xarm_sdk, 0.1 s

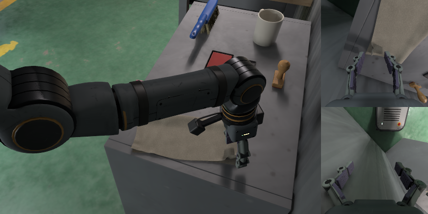R 322 -217 115, 0 0 -100, 0 100 0, 106. L 611 180 32, 14 -3 -99, 20 98 0, 56. Camera 323 -91 602, 24 61 -75, 92 -39 -3
right.set_servo_cartesian([322.2, -216.9, 115.2, -179.9, -0.1, 180.0])
right.set_gripper_position(850)
left.set_servo_cartesian([610.6, 180.2, 32.5, -180.0, 8.2, 168.7])
left.set_gripper_position(445)

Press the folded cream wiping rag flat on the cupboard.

right.set_servo_cartesian([322.2, -216.8, 115.2, -179.9, -0.1, 180.0])
left.set_servo_cartesian([614.8, 170.6, 24.2, -180.0, 8.2, 168.8])
